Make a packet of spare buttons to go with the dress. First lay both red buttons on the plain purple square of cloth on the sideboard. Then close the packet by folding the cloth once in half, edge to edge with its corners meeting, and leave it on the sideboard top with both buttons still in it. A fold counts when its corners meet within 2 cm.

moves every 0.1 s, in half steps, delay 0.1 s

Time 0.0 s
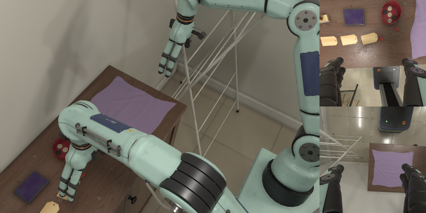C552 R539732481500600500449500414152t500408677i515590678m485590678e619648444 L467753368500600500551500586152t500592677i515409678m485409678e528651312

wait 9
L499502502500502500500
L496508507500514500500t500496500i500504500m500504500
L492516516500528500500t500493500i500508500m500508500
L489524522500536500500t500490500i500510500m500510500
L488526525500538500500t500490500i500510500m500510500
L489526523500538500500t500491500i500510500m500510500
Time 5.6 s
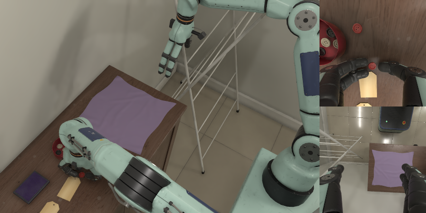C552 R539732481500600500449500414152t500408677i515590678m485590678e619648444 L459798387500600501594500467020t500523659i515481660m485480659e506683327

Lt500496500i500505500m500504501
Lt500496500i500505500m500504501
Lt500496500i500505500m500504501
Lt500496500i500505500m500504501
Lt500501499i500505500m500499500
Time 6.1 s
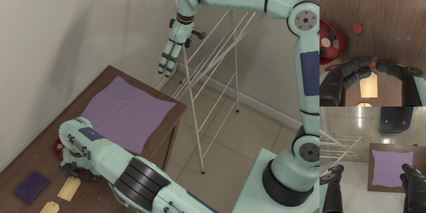C552 R539732481500600500449500414152t500408677i515590678m485590678e619648444 L459798388500600501594500467009t500518659i515487661m485485660e506683327

Lt500499499i500501499m500501500
Lt500496497i500502498m500502499
Lm500503499
L501500498t500495498
hold
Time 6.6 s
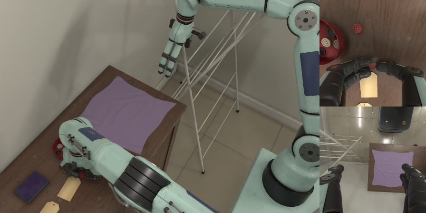C552 R539732481500600500449500414152t500408677i515590678m485590678e619648444 L459798388500600501594500467009t500519659i515489660m485485660e506683327

L501502498
Lt500497498i500501499m500503499
L500502500
Lt500496498
hold
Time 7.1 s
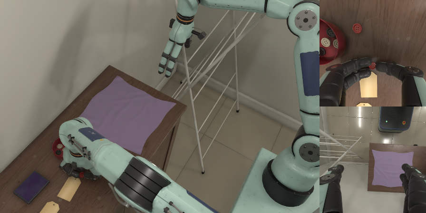C552 R539732481500600500449500414152t500408677i515590678m485590678e619648444 L459798387500600500594500467009t500518659i515489660m485485660e506683327

hold
L500496500
L500490500
L500482500
L500478500t500497499i500501500
L498468504
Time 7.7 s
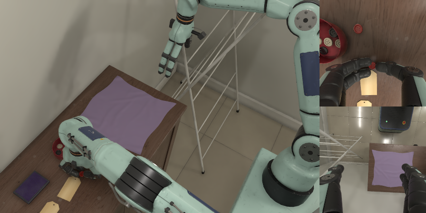C552 R539732481500600500449500414152t500408677i515590678m485590678e619648444 L459795387500600501594500467009t500518659i515489660m485484660e507682327

L499460511499502502500t500497498
L505456531501508503500
L513460555502516505500
L519474576504524506500
L521488588506532510500
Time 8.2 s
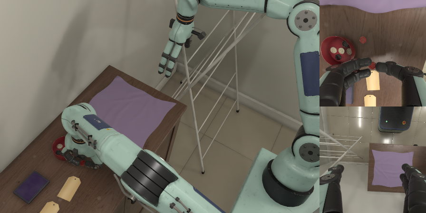C552 R539732481500600500449500414152t500408677i515590678m485590678e619648444 L461786398497600502590504457009t500518659i515489660m485484660e511679331

L524498592508534511500
L524502592507536512500
L522504591507536512500m500504498
L523502594507536512500
L522500591507534512500
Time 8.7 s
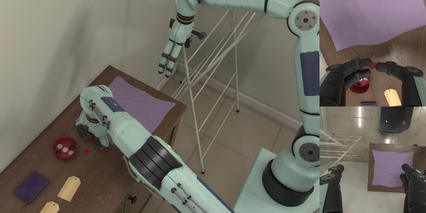C552 R539732481500600500449500414152t500408677i515590678m485590678e619648444 L466786422489599510571515431009t500518659i515489660m485484660e515684343

L525498590508534511500
L524500592508534511500
L521502595508534511500
L518504596508534511500
L516508590508530511500m500505498
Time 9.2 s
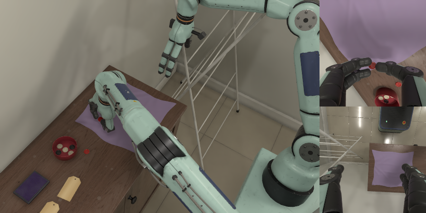C552 R539732481500600500449500414152t500408677i515590678m485590678e619648444 L472786446485597520545525414009t500518659i515489660m485484660e519693356

L516526572505518507500i500502499
L512544553
L506548529
L499538511i500501499
L497520501m500504498
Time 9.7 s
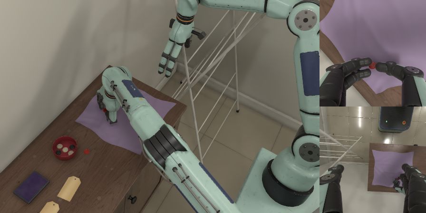C552 R539732481500600500449500414152t500408677i515590678m485590678e619648444 L474795458484596523538528412009t500518659i515489660m485485660e523706365

hold
hold
hold
hold
L501498498t500499499i500501500m500502499
Lt500499500i500501500m500501500
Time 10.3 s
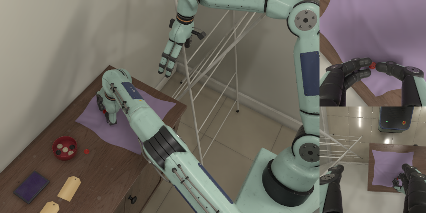C552 R539732481500600500449500414152t500408677i515590678m485590678e619648444 L474796458484596524538528412009t500518659i515489660m485485660e523706365

L501496498t500501500i500499500m500499500
L502492496e494494490
L500478496t500502500i500498500m500498500
L495464491500502500500t500504500i500493500m500496500
L492454480497508501500t500506500i500490500m500493500
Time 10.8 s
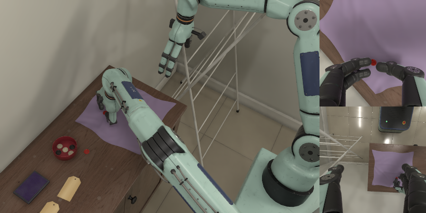C552 R539732481500600500449500414152t500408677i515590678m485590678e619648444 L474792457484596524537528412013t500520659i515486660m485483661e522703363

L488454465494514499500t500508500i500488500m500491500
L483464452492524498500t500509501i500488500m500490500
L482478442488532497500t500506500
L481492439487534496500
L480498441487536496500t500500499
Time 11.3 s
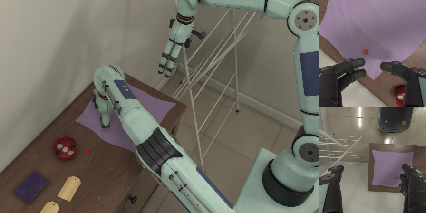C552 R539732481500600500449500414152t500408677i515590678m485590678e619648444 L470784445490598519517521404037t500531659i515472660m485471661e517696355

L482500442486536497500t500500499
L482496442486536497500
L484496441486534497500
L483500438487534496500
L483502438487536496500
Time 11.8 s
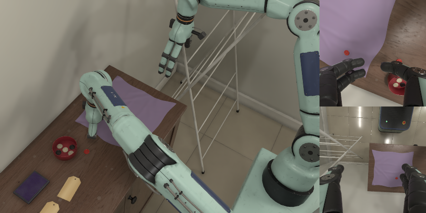C552 R539732481500600500449500414152t500408677i515590678m485590678e619648444 L466784429497599510485509402037t500530658i515471660m485471661e513695348

L483502438486536497500
L481500438486532497500
L482502440487528498500
L485508448492518498500
L488516461
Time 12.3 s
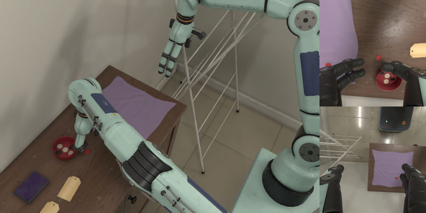C552 R539732481500600500449500414152t500408677i515590678m485590678e619648444 L461785414500600500460500408037t500530658i515471660m485471661e509693342

L493512479
hold
hold
hold
L499516502
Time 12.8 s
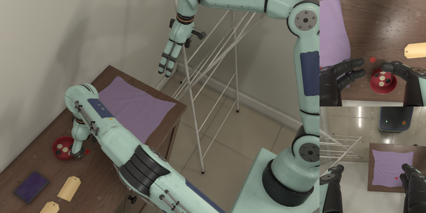C552 R539732481500600500449500414152t500408677i515590678m485590678e619648444 L461786411500600500460500408037t500530658i515471660m485471661e509693341

L498534504
L498550504
L498552504e488534501
L499544502
L498532499
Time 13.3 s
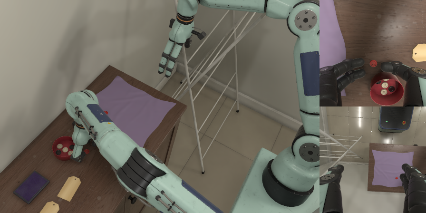C552 R539732481500600500449500414152t500408677i515590678m485590678e619648444 L460797412500600500460500408037t500530658i515471660m485471661e507700342

L500518500
hold
hold
hold
L501504498t500496500i500503500m500503500
Lt500495500i500504500m500505500
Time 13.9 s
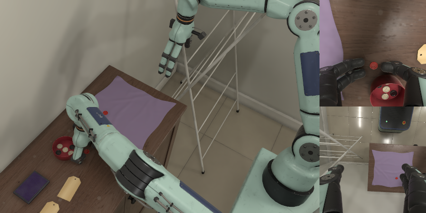C552 R539732481500600500449500414152t500408677i515590678m485590678e619648444 L460799412500600500460500408036t500530658i515472660m485472660e506701342

L501502498
Lt500497501i500504501m500504501
Li500504501m500504501
Lt500498500i500504500m500504500
L500502500t500497500i500505500m500505500
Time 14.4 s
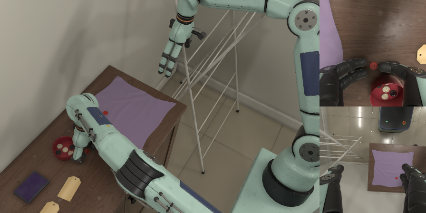C552 R539732481500600500449500414152t500408677i515590678m485590678e619648444 L460799412500600500460500408024t500525659i515478660m485478660e506700342

Lt500496500i500505500m500505500
Lt500496500i500505500m500505500
Lt500496500i500505500m500505500
Lt500496500i500505500m500505500
Lt500496500i500505500m500505500
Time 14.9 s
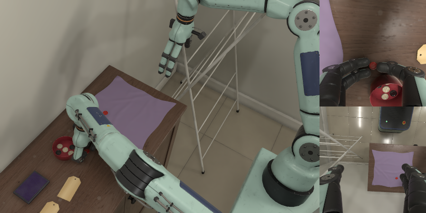C552 R539732481500600500449500414152t500408677i515590678m485590678e619648444 L460799412500600500460500408011t500519658i515485660m485486660e506701342

Lt500496500i500505500m500505500
Lt500500499i500500499m500501500
Lt500498498i500501498m500502498
hold
L498496499t500496499i500503499m500503499
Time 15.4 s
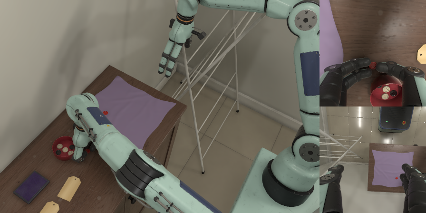C552 R539732481500600500449500414152t500408677i515590678m485590678e619648444 L460799412500600500460500408010t500519658i515486659m485487660e506701342

L498488499
L500480500
L502476501
L502468505
L502460510
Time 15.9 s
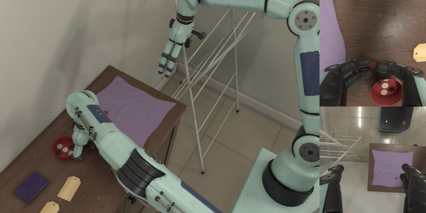C552 R539732481500600500449500414152t500408677i515590678m485590678e619648444 L460794412500600500460500408009t500518659i515486660m485487660e507698342

L507454526504490500500
L515456543511480501500
L518470558513472502500
L522490564514468503500
L526502570517466502500
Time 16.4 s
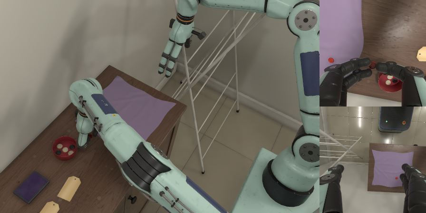C552 R539732481500600500449500414152t500408677i515590678m485590678e619648444 L464786424498600508477507403009t500518659i515486660m485487660e511695345

L528502571517464502500
L528500569517464502500
L530500570517466502500
L530500570517466502500
L529500572516464503500
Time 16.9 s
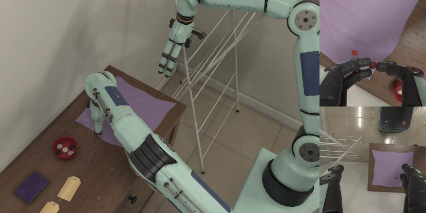C552 R539732481500600500449500414152t500408677i515590678m485590678e619648444 L471786443492598521508521403009t500519659i515487660m485487660e515695352

L527500573518464504500e521506530
L525500572518466504500
L526502570517466502500
L528508569517468502500
L526524561513478502500
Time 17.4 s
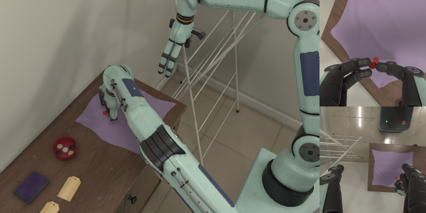C552 R539732481500600500449500414152t500408677i515590678m485590678e619648444 L477786462482594530537535414009t500519659i515487660m485487660e523698361

L521544548505490503500
L508546529
L503536512
L499518502502500501500
hold
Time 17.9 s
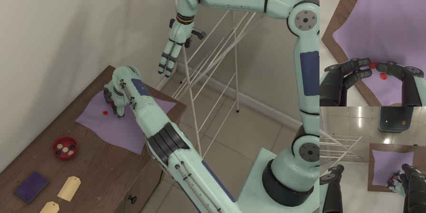C552 R539732481500600500449500414152t500408677i515590678m485590678e619648444 L480796469480593531540537416009t500519659i515487660m485487660e526707368

hold
L500500500
hold
Lt500497498i500502499m500502499
L499498502t500502500i500496500m500495500
L499496502t500507500i500489500m500489500
L500494500t500510501i500487500m500487500
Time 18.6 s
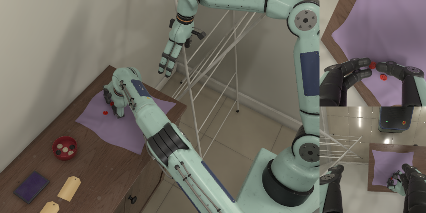C552 R539732481500600500449500414152t500408677i515590678m485590678e619648444 L480795469480593532540537416011t500519659i515485660m485485660e526707368

L498488499t500507500
L498476499
L502462496498500499500t500501499
L507448490494500495500
L514446476486500491500
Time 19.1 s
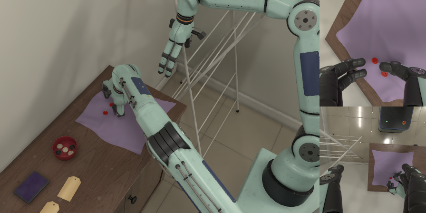C552 R539732481500600500449500414152t500408677i515590678m485590678e619648444 L480790468481593531540536416032t500528659i515473660m485474660e527703367

L522452460481500489500
L526468451479502488500
L525480454481502489500
L518488469486500491500
L510496485491500496500
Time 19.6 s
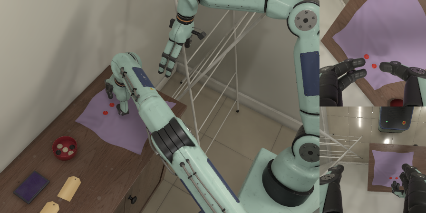C552 R539732481500600500449500414152t500408677i515590678m485590678e619648444 L486780458489598518542520412032t500528658i515473660m485474660e528697366

hold
hold
L500500500500500500500
hold
hold
Lm500499500
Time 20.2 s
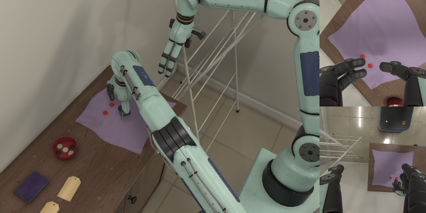C552 R539732481500600500449500414152t500408677i515590678m485590678e619648444 L486780457491598515543518411032t500528658i515473660m485474660e529697366

Lt500507508i500493507m500492507
Lt500525517i500473517m500473517
Lt500548519i500451519m500451518
Lt500550511i500447510m500447510
Lm500464501
Lt500519497i500483498m500483498
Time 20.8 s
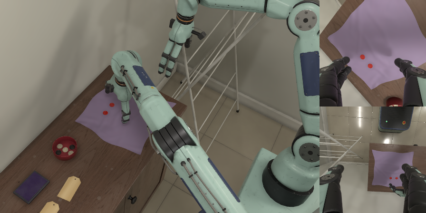C552 R539732481500600500449500414152t500408677i515590678m485590678e619648444 L486780457491598515543518411147t500584679i515415680m485414680e529697366

hold
Li500499499
R500502500500502500500t500501500i500499500m500499500 L501500498t500499499i500502499m500502499
R500512500500510500500t500505500i500495500m500495500 L502500492499496497500t500495500i500505500m500506500
R501524503500522500500t500508500i500492500m500492500 L502500483499492497500t500492500i500507500m500508500
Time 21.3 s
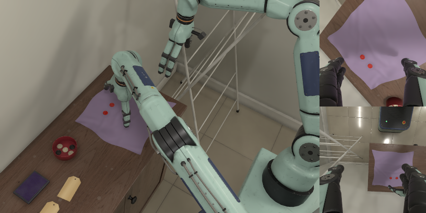C552 R539733481500600500447500415152t500410677i515588678m485588678e619648444 L487780457491598515544517412152t500589677i515412678m485413678e528697366

R503536504500534500500t500510500i500490500m500490500 L504500473497490496500t500490500i500509500m500509500
R505542504500542500500t500510500i500490500m500490500 L507500468498486495500t500490500i500510500m500510500
R505548504500546500500t500509500i500490500m500490500 L513500460498482495500t500492499i500510499m500510499
R505552509500548500500t500507499i500490499m500490499 L517500452498480495500t500494499i500511499m500510499
R505554507500550500500t500506499i500490499m500490499 L520500445495478496500t500495500i500511500m500510500
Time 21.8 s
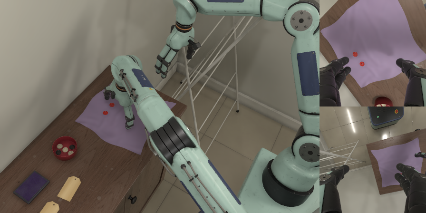C552 R540744483500600500420500441124t500425677i515571678m485571678e617650445 L489780448493599512556514418123t500575676i515429678m485429678e526688359

R506552505502550501500t500506500i500490500m500490500 L519500443495476496500t500494500i500510500m500510500e488458461
R504552506502548501500t500507500i500490500m500490500 L518502440495476496500t500493500i500511500m500511500e489460459
R502550505499548502500t500508500i500489500m500489500 L517504437495476496500t500492500i500511500m500511500
R502550505499550502500t500508500i500488500m500488500 L520504441495474496500t500492500i500511500m500511500
R502552505500550500500t500508500i500488500m500488500 L523500444495474496500t500491500i500511500m500512500
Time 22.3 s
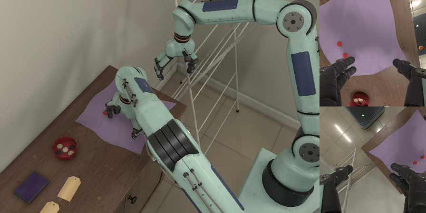C552 R541758484500600500402500482097t500436677i515555678m485555678e613653447 L494781432494600508573510432097t500564677i515445678m485445678e524677349

R503550504502548501500t500508500i500488500m500488500 L521498443494474495500t500491500i500512500m500512500
R503550504502548501500t500509500i500489500m500489500 L517498442494476495500t500491500i500512500m500512500
R504550502500548500500t500509500i500489500m500489500 L516498448495478496500t500491500i500512500m500511500
R502550501500548500500t500509500i500489500m500489500 L515498456495480496500t500491500i500511500m500511500
R502548501500548500500t500510500i500488500m500488500 L514500462494484495500t500490500i500511500m500512500
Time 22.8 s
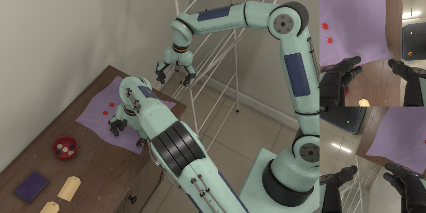C552 R542771485500600500403500525067t500449677i515538678m485538678e608656448 L499781418496600503586505449066t500551677i515462678m485462678e525668342

R501546503500544500500t500511500i500489500m500489500 L511500468495488496500t500490500i500511500m500511500
R501538503502528501500t500511500i500495500m500495500 L510500474495492496500t500489500i500505500m500505500
R500528500501512503500t500511500i500496500m500496500 L510500480498496495500t500489500i500504500m500504500
R499514497t500511500 Lt500489500
R500506500500500500500t500502500i500497500m500497500 L502500496t500499500
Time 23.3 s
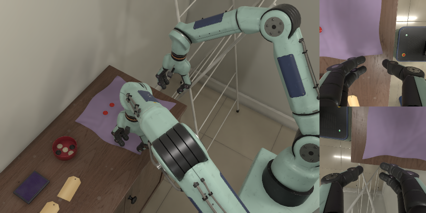C552 R542780485500600500411500546040t500466677i515528678m485528678e605659449 L502781412500600501589500454039t500534677i515472678m485472678e525666339

R500500500t500509497i500491498m500491498 Lt500497499i500504499m500504499
Rt500502500i500499500m500499500 Lt500497500i500501500m500501500
Rt500504500i500499500m500499500 Lt500499500
Ri500504501m500504501 Lt500497500i500502500m500502500
R498502499 L501502503t500498500i500499500m500499500
R492510489 L505508509i500501500m500500499
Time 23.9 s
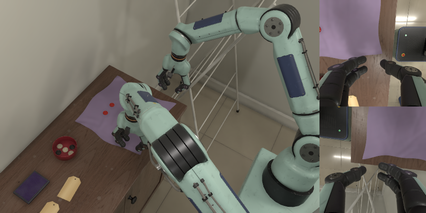C552 R542780485500600500411500546031t500472676i515525678m485525678e604659449 L502781412500600501589500454033t500531676i515475678m485475678e525666339

R485518477 L509518518t500498500i500498500m500498500
R476528462 L515528529
R474534452 L517536537
R477542456 L517542537
R484546468 L513542528
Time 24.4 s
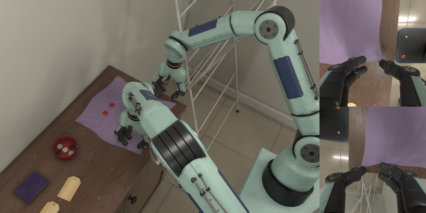C552 R537787477500600500411500546032t500472676i515526678m485526678e598662447 L505787419500600500589500454032t500528676i515473678m485473678e526673347

R493542483 L505536518
R497530492 L501526507
R499514497 L501514503
L500504500
hold
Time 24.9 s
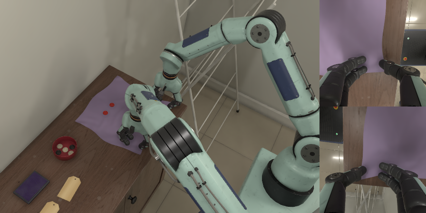C552 R535794474500600500411500546032t500472676i515526678m485526678e595664447 L506794422500600500589500454032t500528676i515473678m485473678e525676350

R502504501
Rt500499501 Lt500501501
Ri500501500m500502500
R500506500 L500504500
L500506500
Rm500501501
hold
Ri500501501
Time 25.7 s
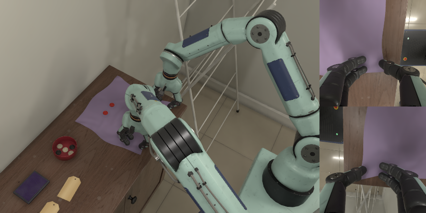C552 R535794474500600500411500546032t500472677i515527678m485527678e595664447 L506794422500600500589500454032t500528676i515473678m485473678e525676350

Lt500502500
hold
Ri500501500 Lt500502501
Rt500501500i500498500m500499500 Lt500500501i500501501m500501501
R496506503t500505500i500495500m500495500 L494504504t500496500i500504500m500504500
R490506506 L488506505t500495500
R485506508t500505500i500495500m500495500 L483506507t500495500i500505500m500505500
R485506508t500505500i500495500m500495500 L483506507t500496500i500504500m500504500
R488504507i500496500m500496500 L486506506t500496500i500504500m500504500
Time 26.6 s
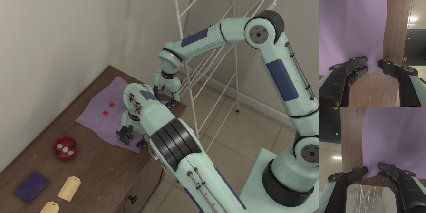C552 R533794475500600500411500546021t500477676i515520678m485521678e594666448 L504794423500600500589500454023t500523676i515478678m485478678e525678351

R493506505t500504500i500496500m500496500 L489506504t500496500i500504500m500504500
R496506505t500504500i500496500m500496500 Lt500496500i500504500m500504500
Rt500504500i500496500m500496500 Lt500496500i500504500m500504500
Rt500504500i500496500m500496500 Lt500496500i500504500m500504500
Rt500504501i500496501m500496501 Li500504501m500504501
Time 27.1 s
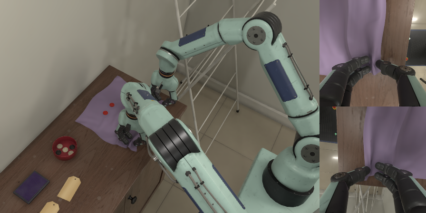C552 R532794476500600500411500546009t500483676i515514678m485514678e593667448 L502794424500600501589500454011t500518676i515484678m485485678e524679351

Ri500496501m500496501 Lt500497501i500504501m500504501
Rt500504500i500495500m500496500 L498506499t500497501i500505500m500504500
R500506500t500505500i500494500m500495500 Lt500496501i500505500m500505500
Rt500505500i500494500m500495500 L498508499t500495500i500506500m500505500
Rt500504500i500495500m500495500 Lt500495500i500505500m500505500
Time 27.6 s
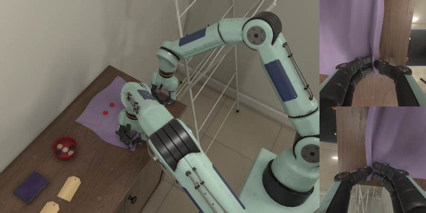C552 R532794476500600500411500546000t500489676i515508678m485508678e593667448 L502794424500600501589500454000t500512676i515491678m485491678e524679351

Rt500501500i500499500m500499500 Lt500495500i500506500m500505500
Rt500510495i500491496m500492496 Lt500499500i500501500m500501500
Rt500520490i500484492m500485492 Lt500489495i500509496m500509496
Rt500526486i500479489m500480490 Lt500480490i500517492m500517492
Rm500485492 Lt500474485i500522489m500521489
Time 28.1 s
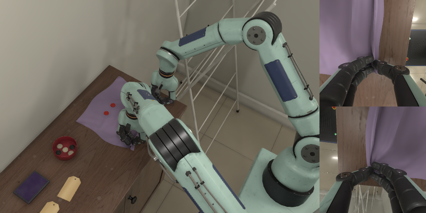C552 R531794476500600500411500546000t500493675i515505678m485501675e593667448 L502794424500600501589500454000t500510677i515494678m485494678e524679351

R498498499t500523487 L498500499
R496486500 L496488500
R488468503501500503500 L489468504501500503500
R481450506503500504500 L483448507503500504500
R472440511503500504500 L476440513505500504500
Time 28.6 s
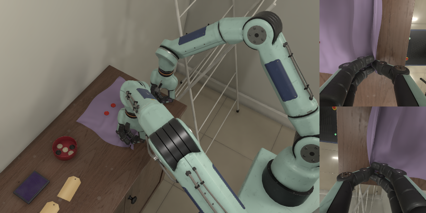C552 R530790476499600500411499546000t500494675i515504678m485500675e594664447 L501790425499600501589501454000t500509676i515495678m485495678e525676350

R466438515505500504500 L468438516506500505500
R472456511 L473454514506500505500
R487478505
hold
R499502502 L499502502
